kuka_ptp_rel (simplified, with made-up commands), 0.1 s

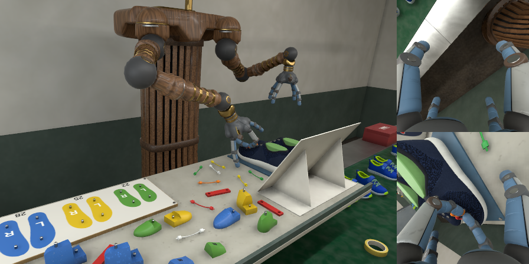R joints 39 84 -119 131 44 -41 -77, 486 61 80, 17 57 -80, -97 -4 -24, 5, tips 0 -12 163, 117 0 177, 0 13 163, -117 0 177. L joints -56 -66 102 135 80 -115 96, 267 605 220, 0 0 -100, 0 -100 0, 195, tips 0 110 179, 110 0 179, 0 -110 179, -110 0 179. Torso joints 495. Base. Camera 1336 -948 557, -74 60 -31, 62 79 4

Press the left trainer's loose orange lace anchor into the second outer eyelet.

R: PTP_REL {A1 -0.15, A2 -0.17, A3 -0.11, A4 -0.30, A5 -0.09, A6 0.09, A7 -0.06}
R: GRIP(0.0)
R: SET_thumb({thumb_x 0.0, thumb_y -6.5, thumb_z 5.0})
R: SET_middle({middle_x 0.0, middle_y 9.5, middle_z 7.5})
